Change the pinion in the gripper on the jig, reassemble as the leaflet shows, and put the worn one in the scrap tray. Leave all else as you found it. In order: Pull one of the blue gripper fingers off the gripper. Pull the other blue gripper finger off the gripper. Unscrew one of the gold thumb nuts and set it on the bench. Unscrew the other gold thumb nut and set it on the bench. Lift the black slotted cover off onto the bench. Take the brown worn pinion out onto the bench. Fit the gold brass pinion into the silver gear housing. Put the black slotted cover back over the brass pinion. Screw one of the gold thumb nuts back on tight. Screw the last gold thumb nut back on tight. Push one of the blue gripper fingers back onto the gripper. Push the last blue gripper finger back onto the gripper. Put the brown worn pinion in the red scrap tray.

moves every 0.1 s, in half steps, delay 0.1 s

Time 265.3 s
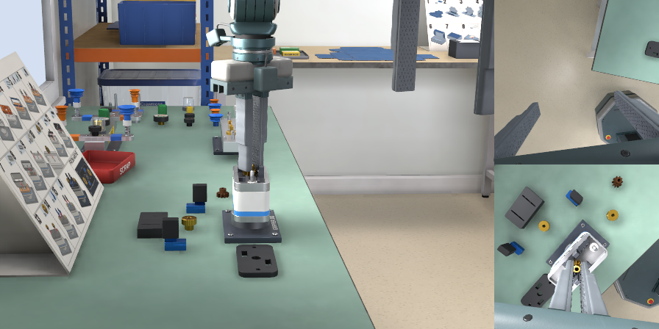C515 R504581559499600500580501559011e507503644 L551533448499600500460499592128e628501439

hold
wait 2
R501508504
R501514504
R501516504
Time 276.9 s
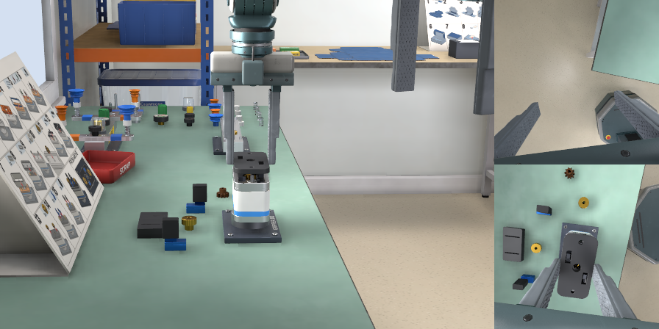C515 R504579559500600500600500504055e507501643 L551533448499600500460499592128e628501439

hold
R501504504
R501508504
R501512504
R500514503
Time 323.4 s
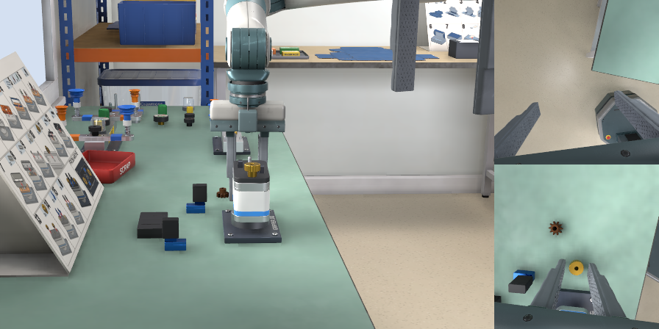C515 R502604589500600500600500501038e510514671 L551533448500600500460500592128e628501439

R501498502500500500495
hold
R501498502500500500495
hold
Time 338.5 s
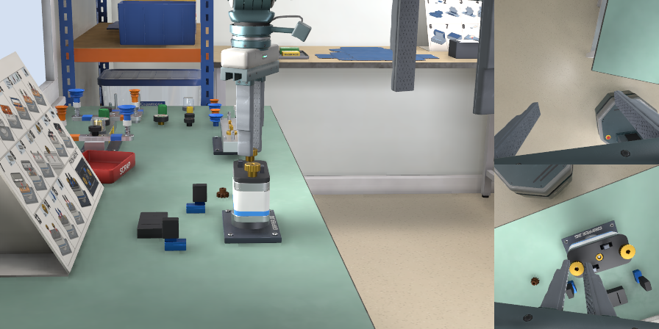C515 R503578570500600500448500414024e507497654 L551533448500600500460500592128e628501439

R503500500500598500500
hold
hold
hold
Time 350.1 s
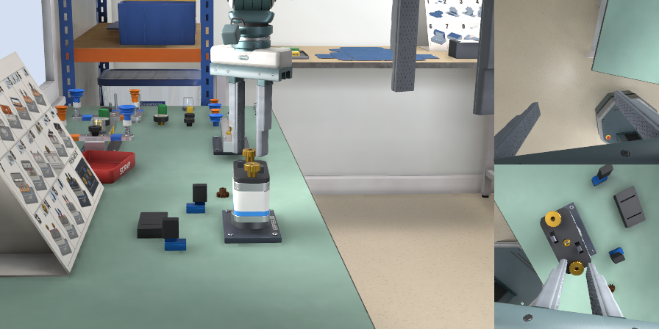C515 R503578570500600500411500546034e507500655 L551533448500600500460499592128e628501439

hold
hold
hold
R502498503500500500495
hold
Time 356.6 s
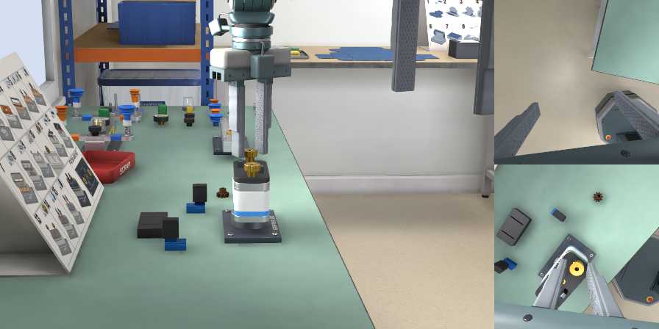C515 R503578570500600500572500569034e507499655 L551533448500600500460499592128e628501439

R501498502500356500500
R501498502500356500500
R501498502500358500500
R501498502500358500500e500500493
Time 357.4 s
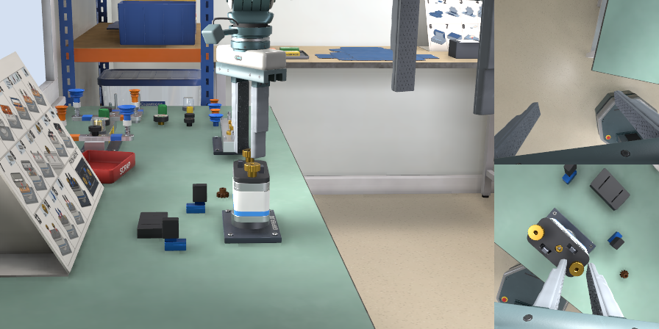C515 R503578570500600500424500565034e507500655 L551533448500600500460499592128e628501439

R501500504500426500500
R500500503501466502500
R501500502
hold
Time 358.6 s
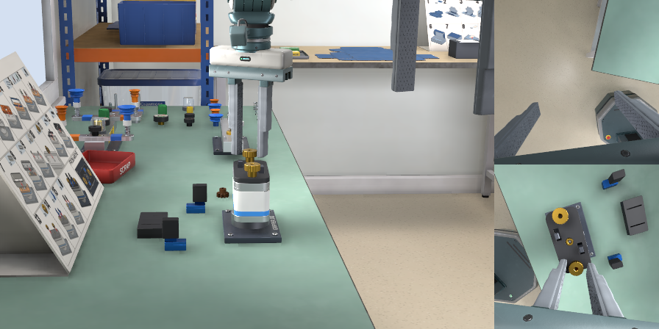C515 R503578570500600500407500538034e507500655 L551533448500600500460499592128e628501439

hold
R501498502500500500495
hold
R501498502500500500495
R501498502500500500495
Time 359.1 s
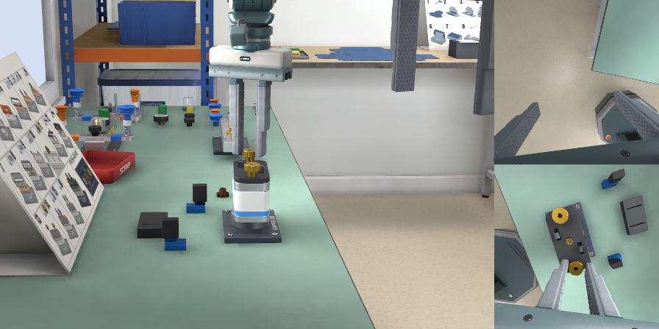C515 R503578570500600500407500538029e507500655 L551533448500600500460499592128e628501439

R501498502500500500495
R501498502500500500495
hold
R501498502498500501495
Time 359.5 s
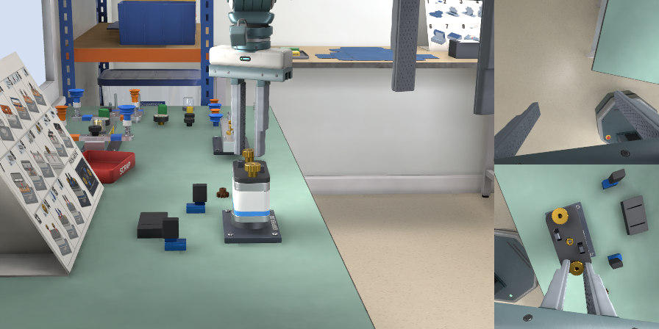C515 R503578570500600500407500538024e507500655 L551533448500600500460499592128e628501439

R501498502498524501500e500498500
R501498502498568501500
R501500502500610500500
R501500502499632498500e500498500
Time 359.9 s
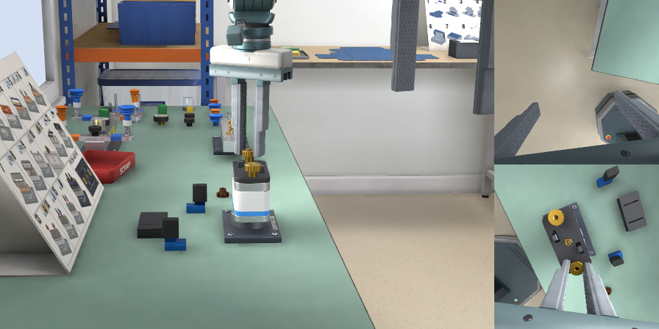C515 R503578570499600500418500557024e507500655 L551533448499600500460499592128e628501439

R501500502499640498500
R501500502500642500500
R500500503500642500500
R500500503500642500500
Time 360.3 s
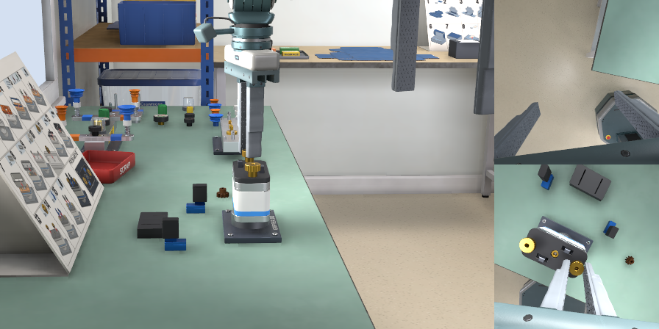C515 R503578570500600500484500599024e507499654 L551533448499600500460499592128e628501439

R500500503500642500500e500500500
R501500504498644501500
R501500504498644501500
R501500504500642500500
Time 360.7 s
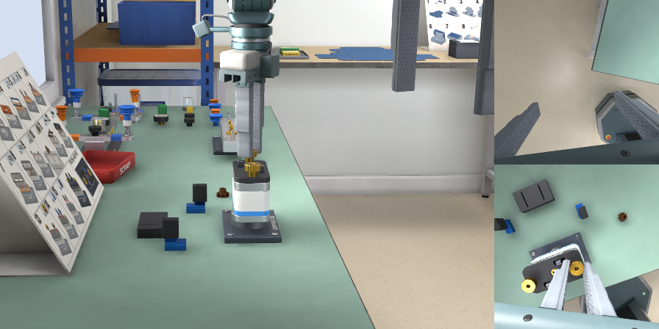C515 R503578570500600500562500578024e507499655 L551533448499600500460499592128e628501439

R501500504500642500500e500498493
R501500504500642500500
R501500504500644500500
R502500503500644500504
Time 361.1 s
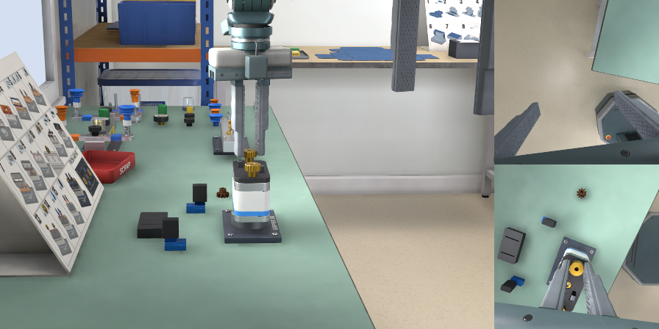C515 R503578570500600500600500507023e507499655 L551533448499600500460499592128e628501439

R502500503500642500500e500496497
R502500503500642500500
R501500504500642500500
R501500504500644500500
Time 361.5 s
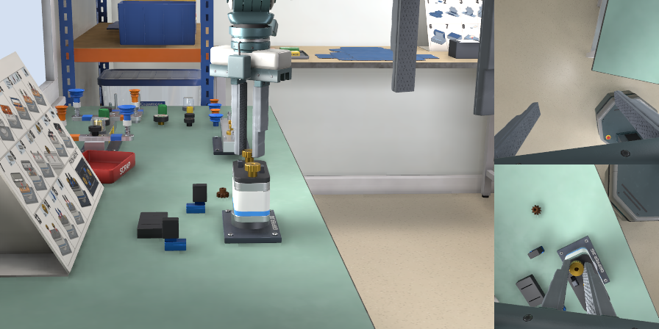C515 R503578570500600500579500439023e507498655 L551533448500600500460499592128e628501439

R501500504500644500500
R501502504500644500500
R500502503500644500500e500496493
R501502504500644500500
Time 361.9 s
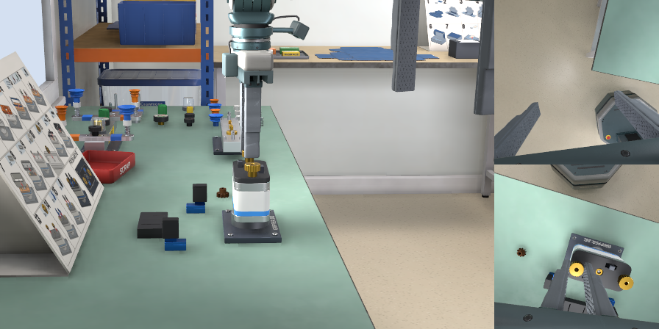C515 R503578570500600500498500400024e507498655 L551533448499600500460499592128e628501439

R501502504500644500504
R502500503500644500500
R502500503500620500500
R502500503500576500504
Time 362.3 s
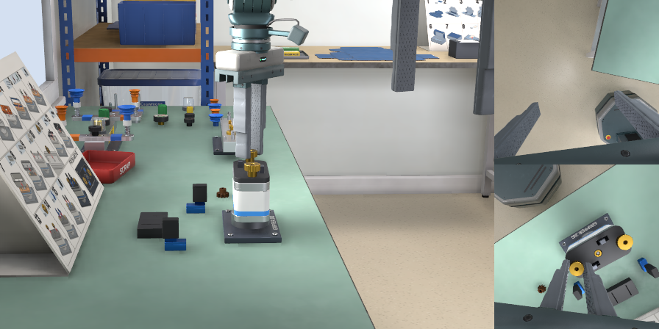C515 R503579570500600499433499426025e507497655 L551533448500600500460499592128e628501439

hold
hold
hold
hold
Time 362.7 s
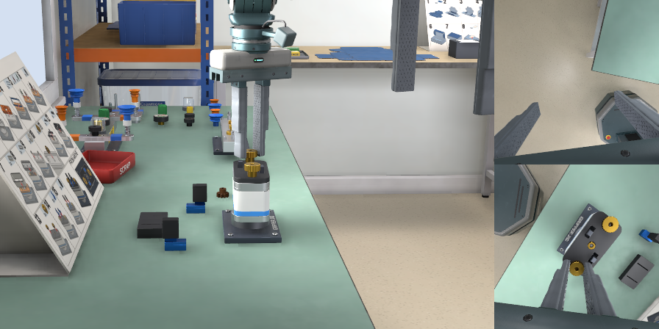C515 R503579570499600500413499451023e507498655 L551533448500600500460499592128e628501439

hold
hold
R501498502500502500515
R501498502500502500511
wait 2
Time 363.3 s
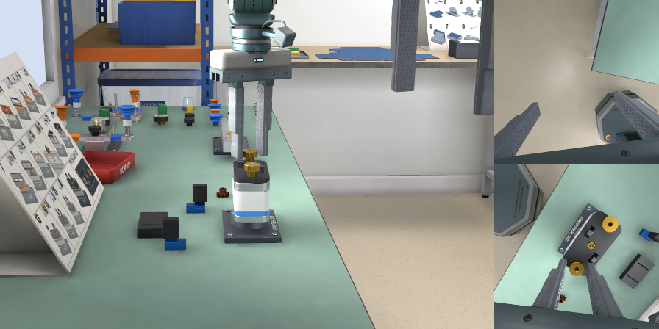C515 R503579570500600500412500452034e507498655 L551533448500600500460499592128e628501439

R501488502
R502470503
R495458506500492500500
R480458510500480500500
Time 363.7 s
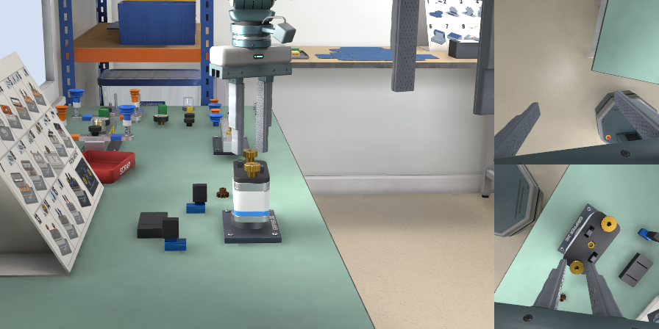C515 R503576570500600500412500452034e507497655 L551533448500600500460499592128e628501439

R456476517500458500500
R433500526500432500500e500506514
R416524533500410500500e499520513
R408544536500398500500e499530508
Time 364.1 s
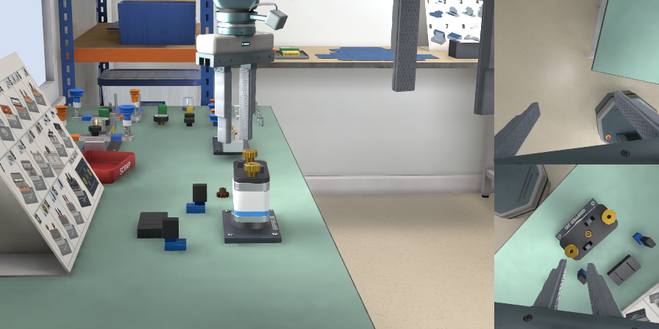C515 R493574573500600500433500425034e508496657 L551533448499600500460499592128e628501439

R410556535500394500500
R417564532498396501500
R431568527498406501500
R451564521500432503500
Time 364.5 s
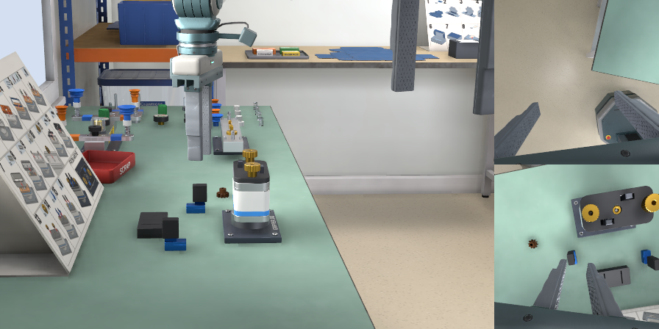C515 R480583578501600500480500402034e507500658 L551533448499600500460500592128e628501439

R471552514500458503500
R487532507500480503500
R495514503
hold
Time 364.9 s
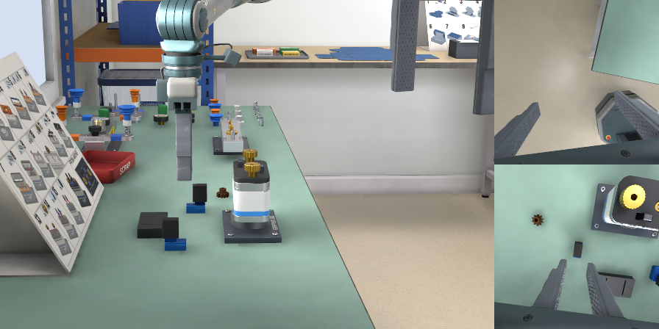C515 R475591580500600500505500400034e507506658 L551533448500600500460500592128e628501439

hold
R501502502500500500496
R501514502
R502530499
R502546499
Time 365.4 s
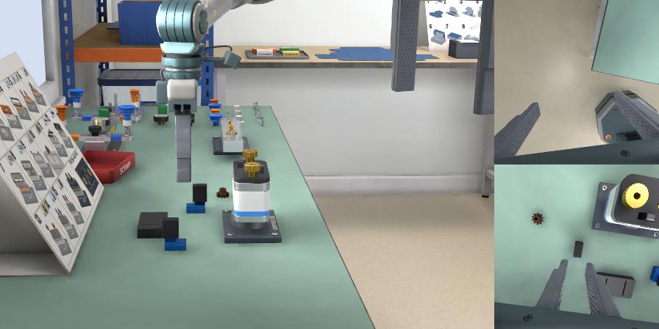C515 R475592580500600500506500400030e507507657 L551533448500600500460499592128e628501439

R500556500
R501554502
R501546502
R501534502498498501500
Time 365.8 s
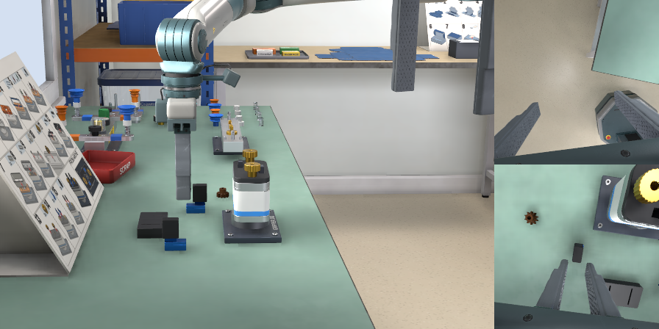C515 R475601580501600500505500400030e508512656 L551533448500600500460500592128e628501439

R501526502
hold
hold
hold
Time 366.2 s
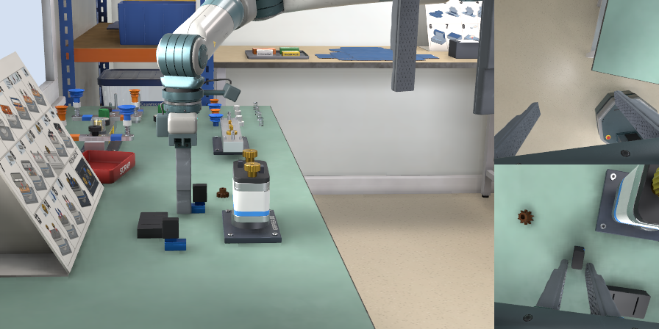C515 R475606580500600500506500400030e508515655 L551533448500600500460499592128e628501439

hold
R501498502500500500493
hold
R501498502500500500493
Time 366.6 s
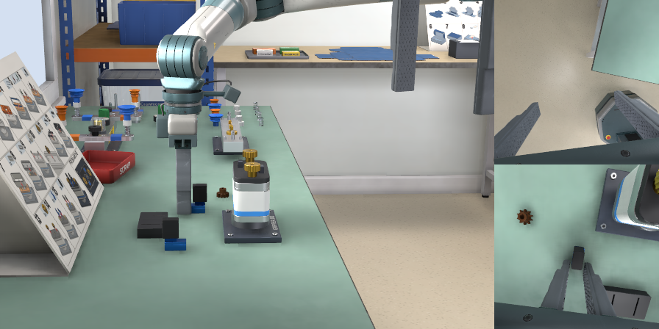C515 R475606580500600500506500400023e508515655 L551533448500600500460499592128e628501439

hold
R501498502500500500493
hold
R501498502500500500493
hold
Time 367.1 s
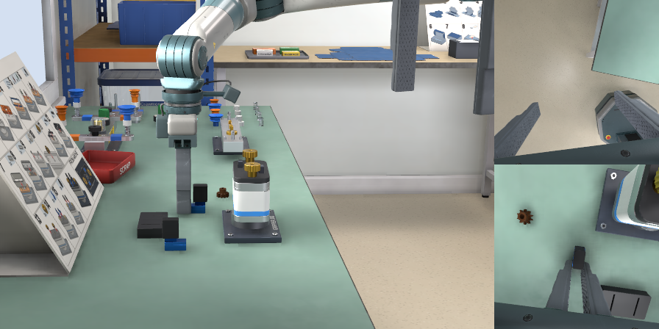C515 R475606580500600500506500400016e508515655 L551533448500600500460499592128e628501439

R502488503
R502472503
R503444500
R509414496500502500500
R522390486
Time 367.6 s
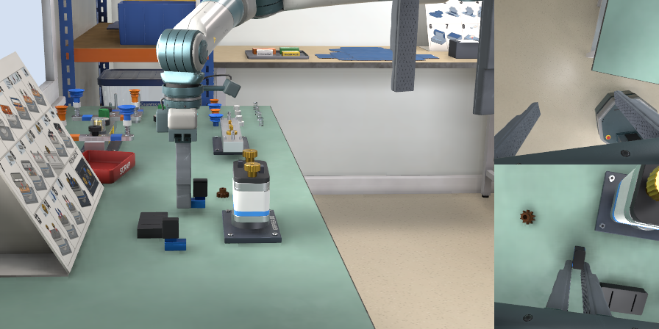C515 R475602580500600500506500400016e508513656 L551533448500600500460499592128e628501439

R537374473500504500500
R555374460e499430481
R576384448502504499500e501432470
R584410442e501444457
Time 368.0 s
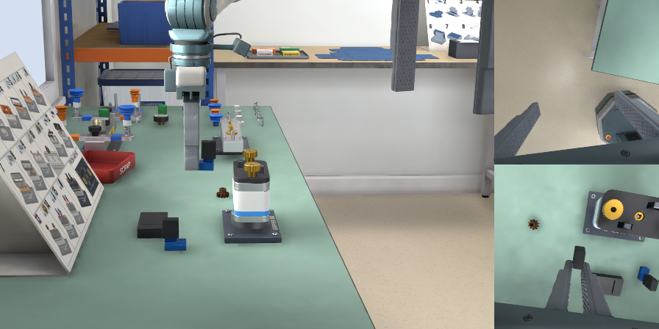C515 R481581575499600500504500400016e507499655 L551533448500600500460500592128e628501439

R584446442
R569480453499502498500
R547510466499502498500
R529526482
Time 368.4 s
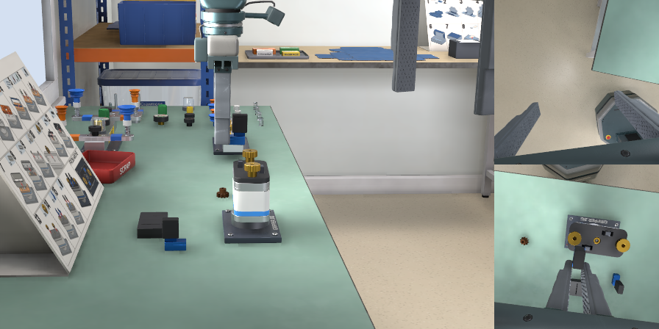C515 R494572565500600500503500400016e507495649 L551533448500600500460499592128e628501439

R514530492
R507524500
hold
hold
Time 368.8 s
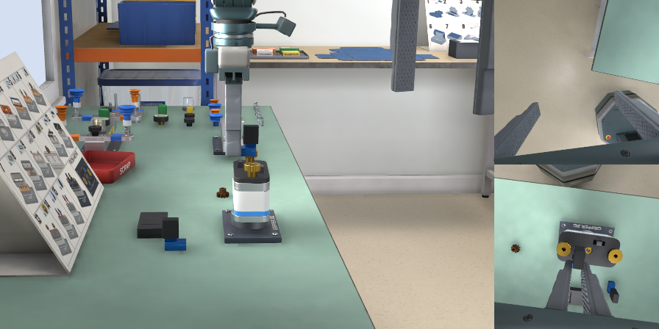C515 R496577563500600500503500400016e507498647 L551533448500600500460499592128e628501439

hold
hold
R500500500
R500502500
R500504500500498500500
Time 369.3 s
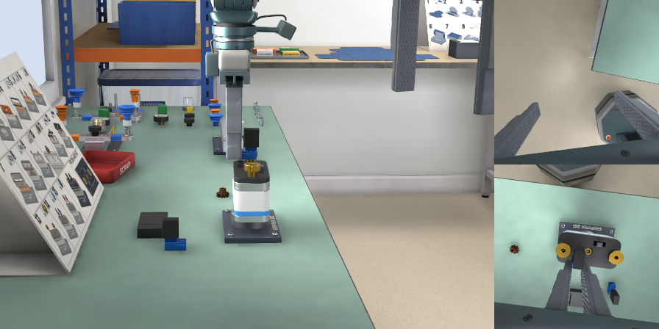C515 R496578563500600500503500400016e507498647 L551533448500600500460499592128e628501439

R500504503
R500506503
R500506503
hold
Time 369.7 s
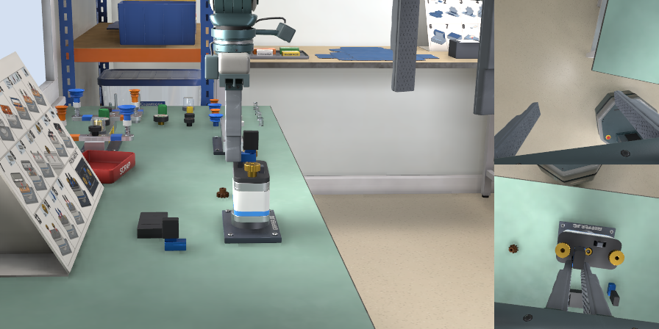C515 R496579563500600500503500400016e507499647 L551533448500600500460499592128e628501439

R501502502
hold
hold
hold
R502502503
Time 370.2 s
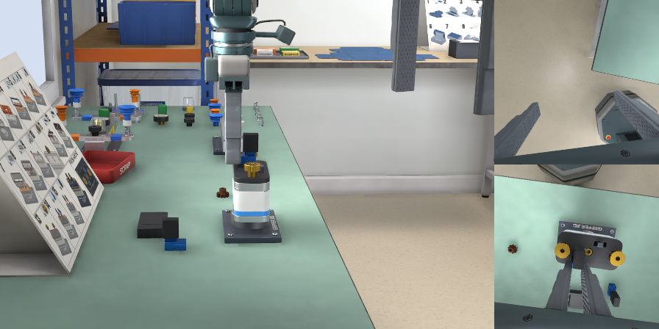C515 R496579563500600500503500400016e507499647 L551533448500600500460499592128e628501439

R502508503
R502512503
R502512503
R501510502
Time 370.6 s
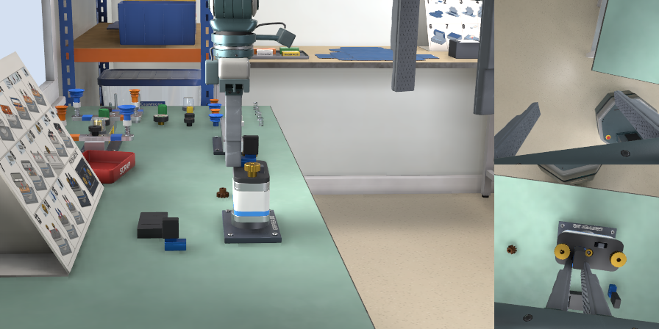C515 R496581563500600500503500400016e507500647 L551533448499600500460499592128e628501439

hold
hold
hold
R502504503
R502500503
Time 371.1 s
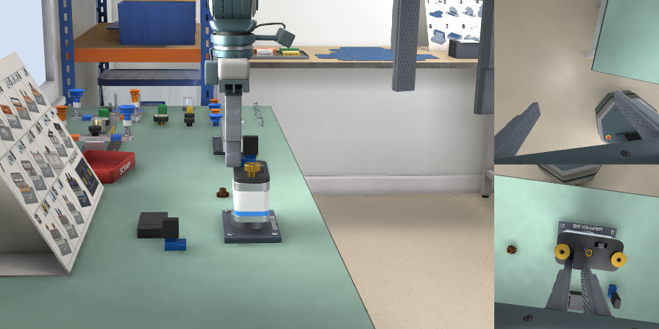C515 R496581563501600500503500400016e507500647 L551533448499600500460499592128e628501439

R502496503
R502494503
hold
hold
hold
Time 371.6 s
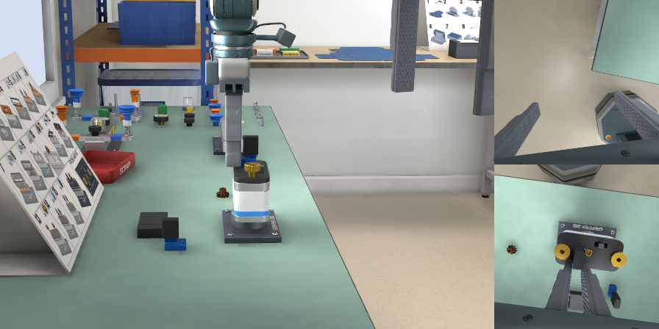C515 R496580563500600500503500400016e507500647 L551533448500600500460499592128e628501439

R501494502500500500515
R501494502500500500508
hold
hold
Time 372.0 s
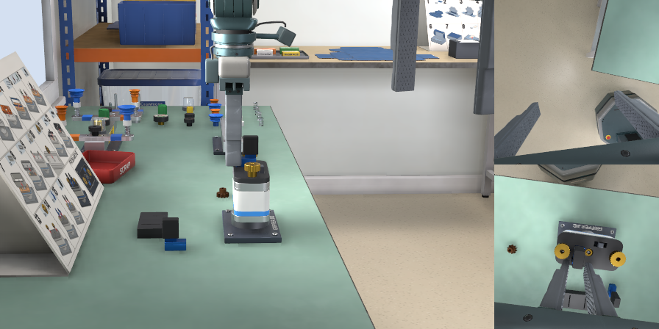C515 R496580563500600500503500400024e507500647 L551533448499600500460499592128e628501439

R502496503
R501480502
R501458502
R501434502
R501422502500498500500
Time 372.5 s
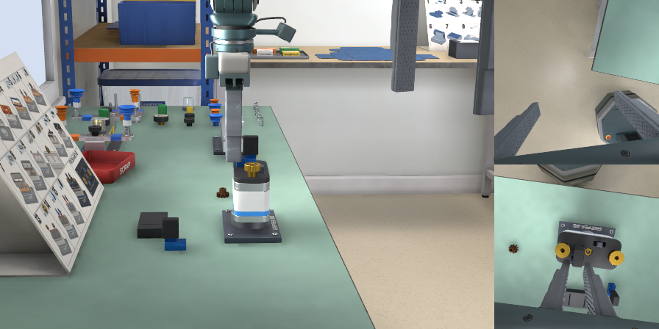C515 R496577563500600500503500400024e507498647 L551533448500600500460499592128e628501439

R499430496500488500500
R492450486500472500500
R485476476500442500500
R479494468500412500500
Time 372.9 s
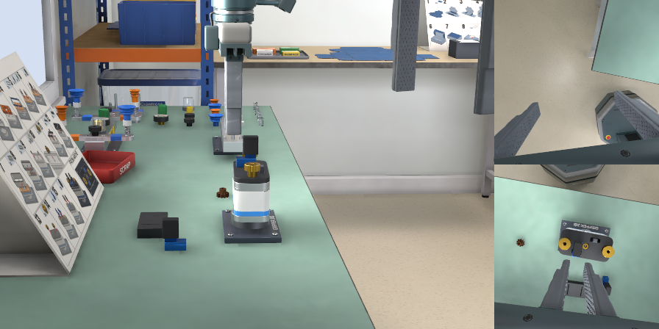C515 R496566561500600500513500401024e508492645 L551533448499600500460499592128e628501439

R477510465500390500500
R475518461500378500500
R476524460498372501500e503522446
R476528460498368501500
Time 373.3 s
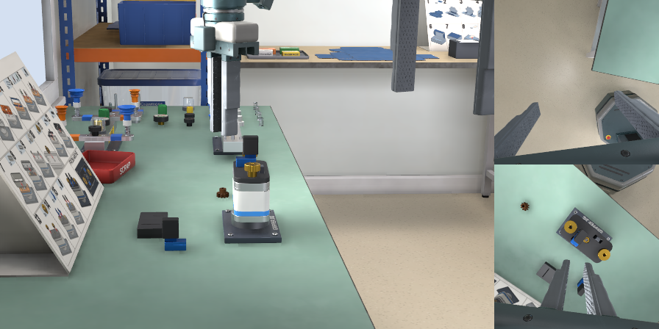C515 R491567555501600500569500428024e508496637 L551533448500600500460500592128e628501439

R478530462498368501500
R478532462498368501500
R477534465498368501500
R479534464498368501500
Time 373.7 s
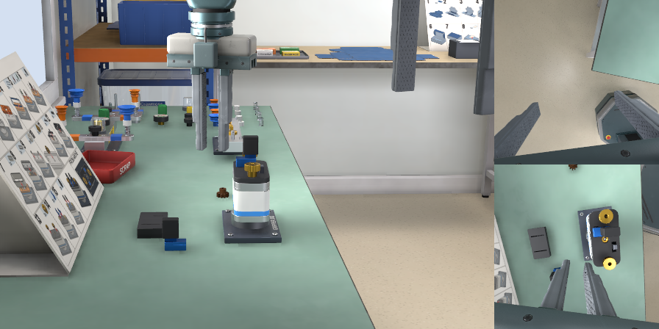C515 R487573548500600500600500496024e509500630 L551533448499600500460500592128e628501439

R478536466498368501500
R479538468498370501500
R479538468500370503500
R481540470500370503500
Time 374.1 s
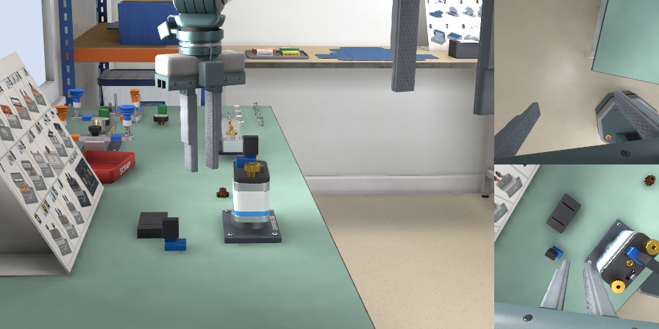C515 R484578543501600500581500559024e511504624 L551533448500600500460500592128e628501439

R483542470498372501500
R484544474498382501500
R489546481500412500500
R492540489500442503500
